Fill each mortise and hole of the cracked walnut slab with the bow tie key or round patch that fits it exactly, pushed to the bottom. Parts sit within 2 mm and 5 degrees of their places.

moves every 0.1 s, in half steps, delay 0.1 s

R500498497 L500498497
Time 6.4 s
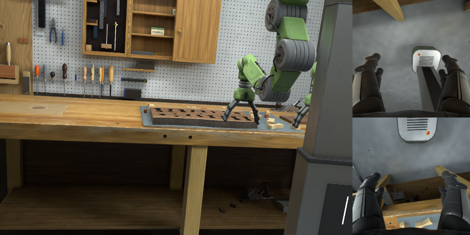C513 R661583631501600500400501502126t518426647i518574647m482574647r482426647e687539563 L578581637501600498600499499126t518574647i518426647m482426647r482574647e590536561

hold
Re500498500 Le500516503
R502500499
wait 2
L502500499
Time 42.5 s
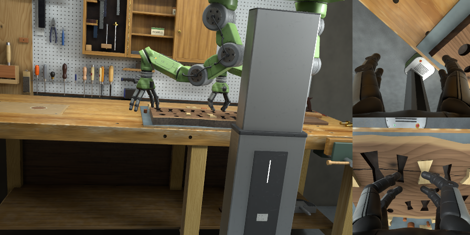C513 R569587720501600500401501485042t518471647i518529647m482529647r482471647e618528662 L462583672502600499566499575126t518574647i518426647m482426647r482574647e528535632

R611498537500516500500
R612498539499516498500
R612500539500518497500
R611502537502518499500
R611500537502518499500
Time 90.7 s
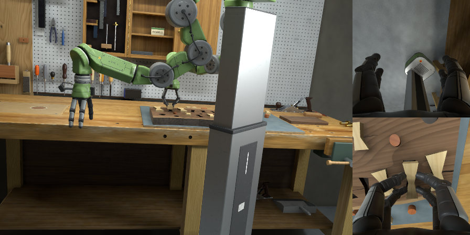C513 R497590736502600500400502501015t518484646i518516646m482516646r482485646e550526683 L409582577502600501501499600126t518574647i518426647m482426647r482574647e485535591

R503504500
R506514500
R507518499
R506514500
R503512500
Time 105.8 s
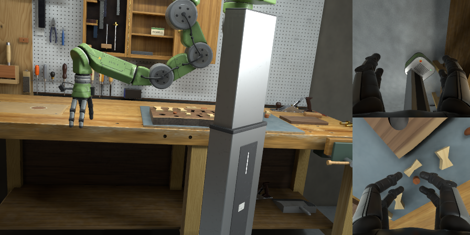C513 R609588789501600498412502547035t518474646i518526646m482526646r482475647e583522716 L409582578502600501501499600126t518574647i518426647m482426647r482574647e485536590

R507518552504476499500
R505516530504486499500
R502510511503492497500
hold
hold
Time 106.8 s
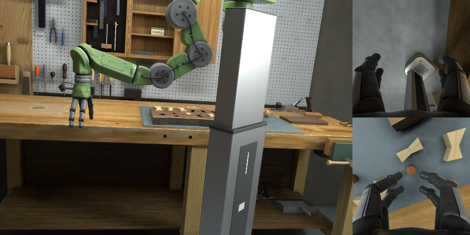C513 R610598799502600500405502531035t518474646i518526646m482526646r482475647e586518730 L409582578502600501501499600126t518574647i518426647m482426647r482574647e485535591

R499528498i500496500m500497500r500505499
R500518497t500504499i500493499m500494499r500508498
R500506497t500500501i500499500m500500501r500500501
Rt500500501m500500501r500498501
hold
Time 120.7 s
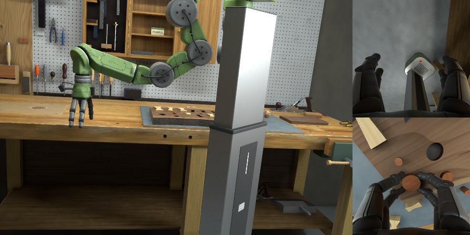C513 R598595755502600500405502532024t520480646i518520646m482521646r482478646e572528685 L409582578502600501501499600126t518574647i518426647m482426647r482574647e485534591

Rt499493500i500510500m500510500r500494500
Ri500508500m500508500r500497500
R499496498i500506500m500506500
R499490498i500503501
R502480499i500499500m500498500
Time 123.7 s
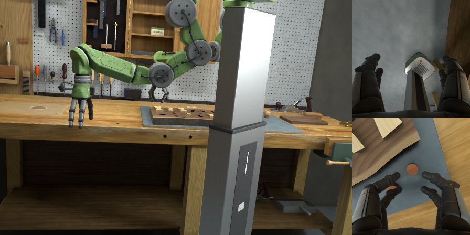C513 R476592772503600500405503532044t518470646i518530646m482530646r482470646e524511716 L409583578502600501501499600126t518574647i518426647m482426647r482574647e485535591

hold
hold
hold
hold
hold
hold
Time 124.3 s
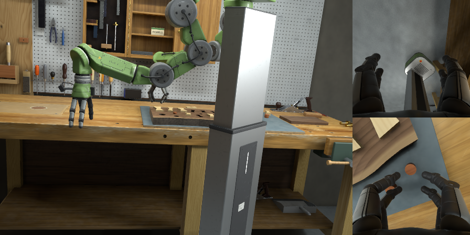C513 R476592772502600500405502532044t518470646i518530646m482530646r482470646e524512716 L409582577502600501501499600126t518574647i518426647m482426647r482574647e485535591

hold
R504518499
R504536499
R504544499
R503540500t500503500i500498500m500498500r500502500
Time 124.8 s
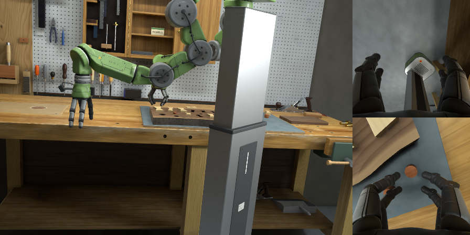C513 R476597772502600500405502532044t518470646i518530646m482530646r482470646e523513717 L409582577502600501501499600126t518574647i518426647m482426647r482574647e485535591

R503530500t500502500i500497500m500497500r500503500
R503516500t500506499i500491499m500492499r500509499
R503506497t500501500i500499500m500500501r500501500
Rm500501500
Rm500502501
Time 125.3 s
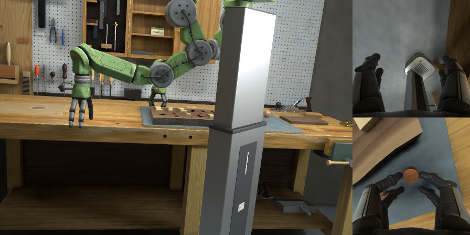C513 R477603773502600500405502532035t518474646i518525646m482526646r482475646e523515718 L409582578502600501501499600126t518574647i518426647m482426647r482574647e485535591

Rt500502500i500498500m500497500r500502500
Rt500504500i500496500m500496500r500504500
Rt500504500m500495500
Rt500504500i500496500m500495500r500504500
Rt500504500i500496500m500495500r500504500
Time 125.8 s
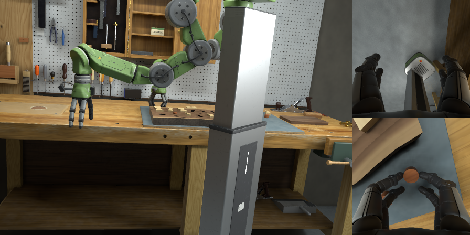C513 R476603773502600500405502532030t518477646i518524646m482522646r482478646e523515718 L409582578502600501501499600126t518574647i518426647m482426647r482574647e485535591

Rt500499500i500501500m500496500r500504500
Rt500501500i500498500m500498500r500501500
Rt500505498i500492498m500494498r500505498
Rt500509497i500487496m500490496r500509497
R502494499
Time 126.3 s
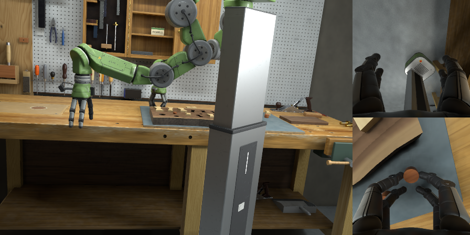C513 R477603773502600500405502532028t518478646i518522646m482516645r482483645e523515718 L409582578502600501501499600126t518574647i518426647m482426647r482574647e485535591

R502486499t500509497i500488496m500494498r500506498
R503470497t500509498i500488497
R504452499m500499500
R504442499
R503444497
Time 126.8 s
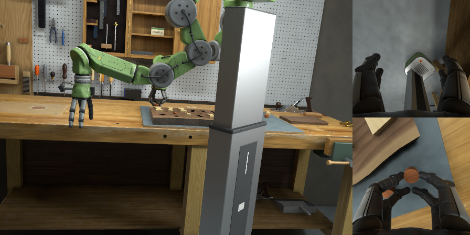C513 R477594773501600501405501532027t518479647i518522647m482509643r482490643e524513716 L409582578502600501501499600126t518574647i518426647m482426647r482574647e485535591

R503466497
R502488499
hold
hold
R501490483500508500500e504510489
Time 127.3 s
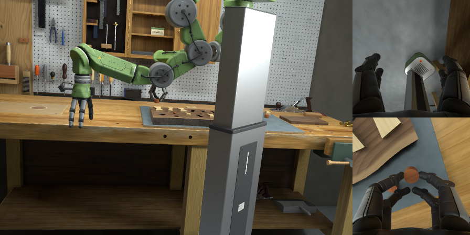C513 R476590773502600500405502532027t518479647i518522647m482509643r482490643e524511716 L409582578502600501501499600126t518574647i518426647m482426647r482574647e485535591

R501484465500518500500e511522472
R500486445500528500500e515532459
R497490429500538500500
R496494419500544500500
R496496412497548500500
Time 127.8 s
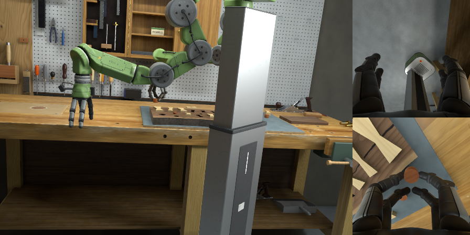C513 R475587759502600501416501554027t518479647i518522647m482509643r482490643e528516707 L409582577502600501501499600126t518574647i518426647m482426647r482574647e485535591

R494500407497550500500
R494502410499548498500
R495502420499542498500
R497500432497536500500
R498500452498526501500e509504477
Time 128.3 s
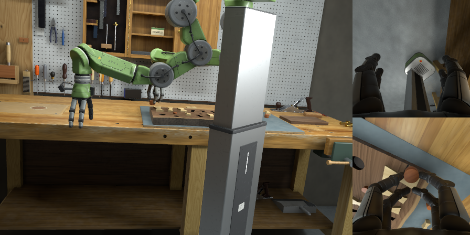C513 R472587737502600500446501584027t518479647i518522647m482509643r482490643e533518692 L409582577502600501501499600126t518574647i518426647m482426647r482574647e485535591

R501500470498516501500e507506486
R501500486497508500500
hold
hold
R503500500500500500500
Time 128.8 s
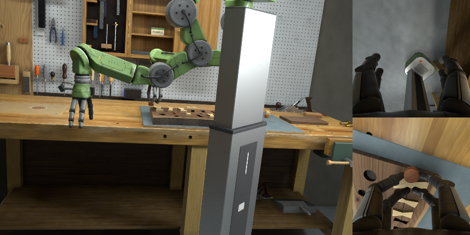C513 R471587731502600498456502590027t518479647i518522647m482509643r482490643e535518689 L409583578502600501501499600126t518574647i518426647m482426647r482574647e485535591

B499499500
B497496500
B492490500
B486484500
B481477500
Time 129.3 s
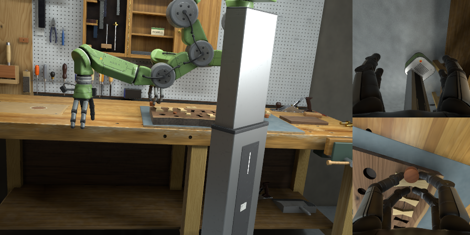C513 R474587731502600499456502590027t518479647i518522647m482509643r482490643e538518689 L412583578503600501501499600126t518574647i518426647m482426647r482574647e488535591

B476470500
B471465500
B467460500
R503498500 B464456500
B461453500
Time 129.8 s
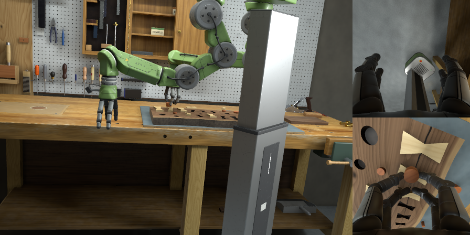C513 R500587735502600499456502590027t518479647i518522647m482509643r482490643e560518692 L437582582502600501501499600126t518574647i518426647m482426647r482574647e511535594

B459451500
B458449500
B457448500
B457449499
B459450499
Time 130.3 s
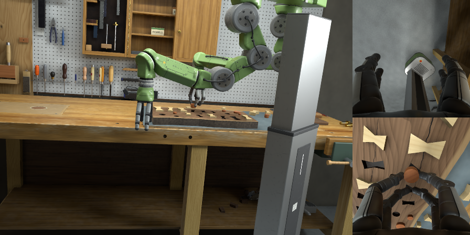C513 R540587741502600499456502590027t518479647i518522647m482509643r482490643e603518699 L477582588502600501501499600126t518574647i518426647m482426647r482574647e553535601

B461452500
B463455501
B465458500
B469463500
B474469500
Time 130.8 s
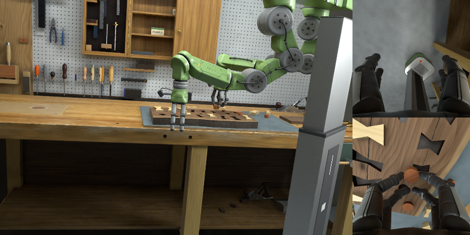C513 R572587746501600498456502590027t518479647i518522647m482509643r482490643e635518704 L509582593502600501501499600126t518574647i518426647m482426647r482574647e585535606

B479474500
B484480500
B489487500
hold
hold
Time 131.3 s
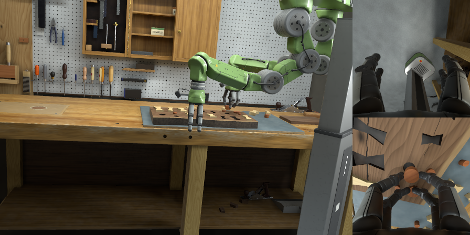C513 R585587748501600498456502590027t518479647i518522647m482509643r482490643e647518705 L522582595502600501501499600126t518574647i518426647m482426647r482574647e597535607

R495500497502500499500
hold
hold
hold
hold
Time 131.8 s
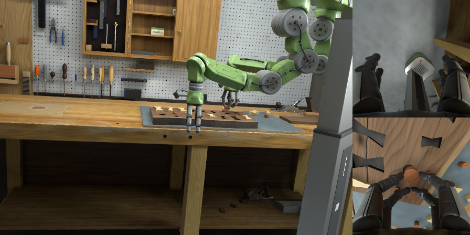C513 R583587748502600499456502590027t518479647i518522647m482509643r482490643e647518705 L520583594502600501501499600126t518574647i518426647m482426647r482574647e597535607

hold
hold
hold
R502510496
R503520492
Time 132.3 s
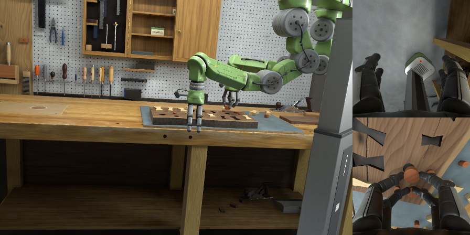C513 R583588748502600499456502590027t518479647i518522647m482509643r482490643e647519705 L520583594502600501501499600126t518574647i518426647m482426647r482574647e597535607

R505522490
R505516493
R505510496
hold
hold
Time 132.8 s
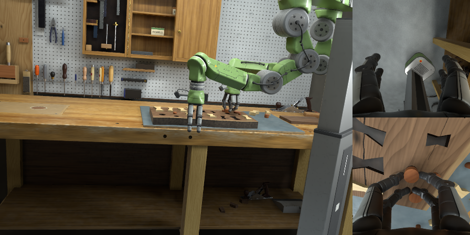C513 R584592746502600499456502590027t518479647i518522647m482509643r482490643e647520704 L521582594502600501501499600126t518574647i518426647m482426647r482574647e597535607

hold
hold
R504500502
R504506502
R503512500
R503512500
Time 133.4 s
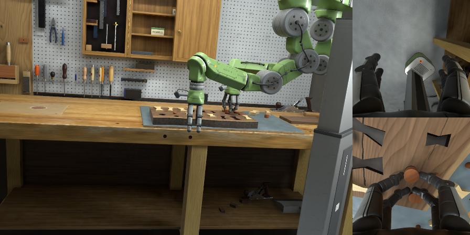C513 R584593747502600499456502590027t518479647i518522647m482509643r482490643e647521705 L521582594502600501501499600126t518574647i518426647m482426647r482574647e597535607

R503510500
hold
hold
hold
hold
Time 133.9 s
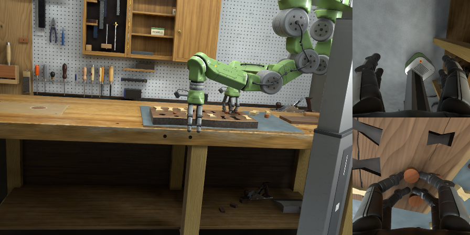C513 R584595747502600499456502590027t518479647i518522647m482509643r482490643e647522705 L520582594502600501501499600126t518574647i518426647m482426647r482574647e597535607

R502502499t500506498i500491497
Rt500502499i500497499
R503502500t500499500i500501500m500501500r500499500
Rt500499500m500502500r500498500
Rt500498500i500502500m500503500r500497500
Rt500498500i500503500m500503500r500497500
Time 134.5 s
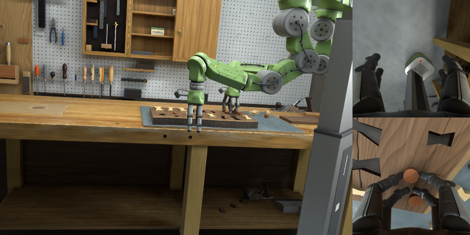C513 R584595747501600499456501590030t518477647i518523646m482510643r482489643e647522705 L521582594502600501501499600126t518574647i518426647m482426647r482574647e597535607

Rt500494500i500507500m500508501r500492501
Rt500491500i500510501m500515503r500487503
Rt500491500i500511501m500514503r500487503
Rt500493500i500510501m500511503r500490503
Rt500501500m500506501r500494501
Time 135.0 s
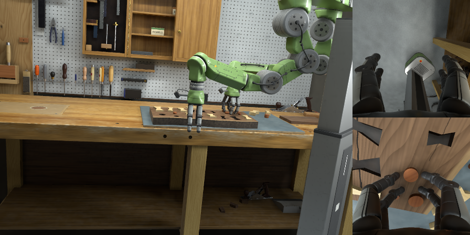C513 R584595747501600499456501590048t518467647i518531646m482526646r482474646e647522705 L521582594502600501501499600126t518574647i518426647m482426647r482574647e597535607

R503496500
R503488500t500504500
R501480502i500499500m500501500
R503474500i500499500
R507472505500498500500t500501500i500495500
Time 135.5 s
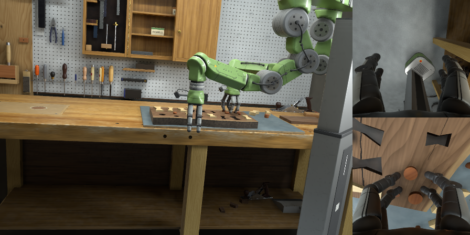C513 R584592747502600499456502590049t518471647i518535647m482529646r482471646e647520705 L520583594502600501501499600126t518574647i518426647m482426647r482574647e597535607

R515474514500496500500i500495500
R529480531500492500500i500495500
R543488550500486500500
R560492570500480500500i500497499
R576494585500476500500
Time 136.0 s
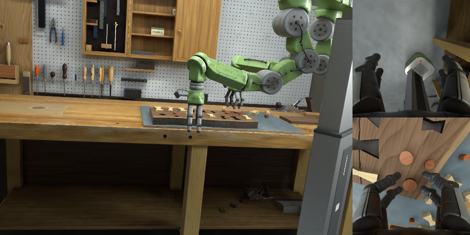C513 R593587757502600499446502584043t518471647i518530647m482529646r482471646e651519708 L520583594502600501501499600126t518574647i518426647m482426647r482574647e597535607

R582496593500474500500i500499500
R582498593502472499500
R579500593502472499500
R581502594502472499500
R581502594502472499500
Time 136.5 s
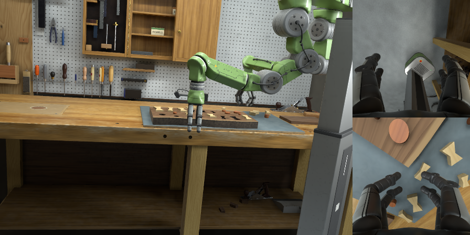C513 R616587783502600499426502568042t518471647i518529647m482529646r482471646e656520719 L521582594502600501501499600126t518574647i518426647m482426647r482574647e597535607

R581506591502474499500
R574510584503476500500
R562514573503478500500
R545516553502484499500
R529516533502490499500
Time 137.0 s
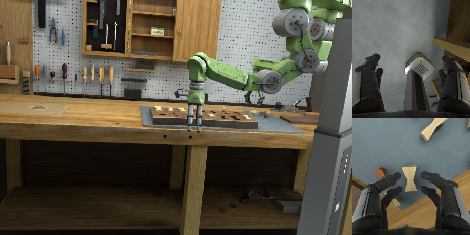C513 R633590802502600499414502552042t518471647i518529647m482529646r482471646e659519731 L521582595502600501501499600126t518574647i518426647m482426647r482574647e597535607

R514510517
hold
hold
R500498497501500502500
hold
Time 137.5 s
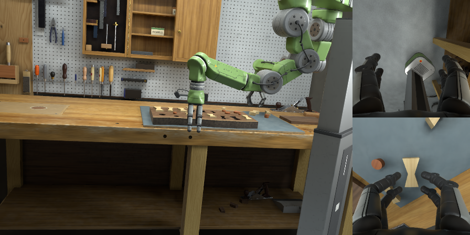C513 R636592806502600500413502549042t518471647i518529647m482529646r482471646e660519735 L521582594502600501501499600126t518574647i518426647m482426647r482574647e597535607

R502506499
R502522499
R500536497
R499538498
R500534497t500503500i500497500m500497500r500503500
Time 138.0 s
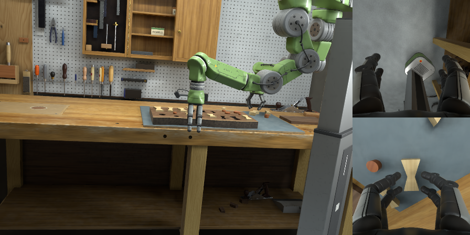C513 R636599806502600500413502549042t518471647i518529647m482529646r482471646e660522736 L521582595502600501501499600126t518574647i518426647m482426647r482574647e597535607

R502524499t500503499i500495499m500496499r500504499
R502514499t500501500i500499500m500500501r500500501
R502508499t500505500i500495500m500496500r500504500
R502504499t500509500m500491500r500509500
Rt500504500i500495500m500493500r500510500
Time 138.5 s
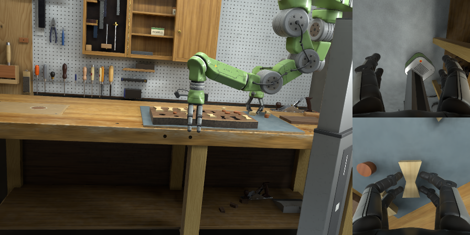C513 R636603806502600500413502549029t518478646i518523647m482524647r482476646e660523737 L521582595502600501501499600126t518574647i518426647m482426647r482574647e597535607

R502500496t500504500i500495500m500495500r500504500
Rt500500501i500499500m500499500r500501500
Rt500504499i500495498m500493498r500506498
R502496499t500507497i500490496m500488496r500512496
R502486499i500491497m500489496r500511496
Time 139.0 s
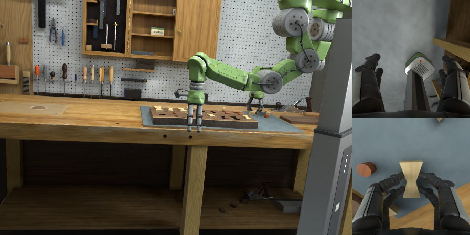C513 R636603806502600500413502549024t518481646i518521646m482522647r482479647e660523736 L521582595502600501501499600126t518574647i518426647m482426647r482574647e597535607

R502464499t500506498m500490497r500510497
R502448499e500492494
R503440500t500506498i500491498m500489497r500511497
R502448499t500507498i500490497m500487496r500512496
R502470499t500508497i500488496m500486495r500514495
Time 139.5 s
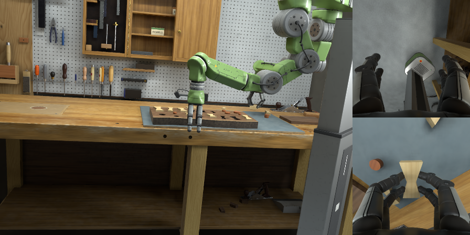C513 R636592806502600501413501549024t518481646i518520646m482522647r482479646e660521735 L521582595502600501501499600126t518574647i518426647m482426647r482574647e597535607

Ri500489497m500487496r500513496
Rt500506498i500492498m500490497r500510497
R502498499
R499494493
R489488475500494500500
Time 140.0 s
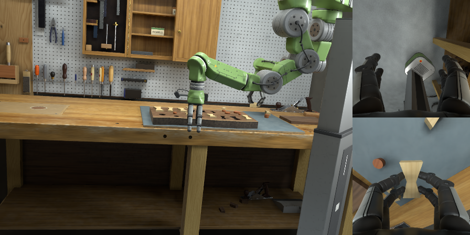C513 R636590806502600500413502549024t518481646i518521646m482522647r482479646e660520734 L521582595502600501501499600126t518574647i518426647m482426647r482574647e597535607

R478486453500488500500
R466490429500482500500
R455492410500478500500t500507498i500490497m500488497r500511497
R447494395499474498500t500508497i500489496m500487496r500513496
R442496389499470498500i500488496m500486495
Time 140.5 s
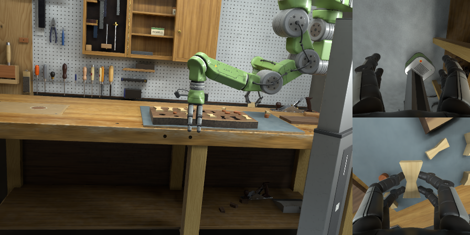C513 R627587789502600501407501535024t518481646i518521646m482522647r482479646e660523722 L521582595502600501501499600126t518574647i518426647m482426647r482574647e597535607

R441498388498470501500
R441500388498470501500
R441502385497470500500
R441502385497470500500
R441500385497470500500
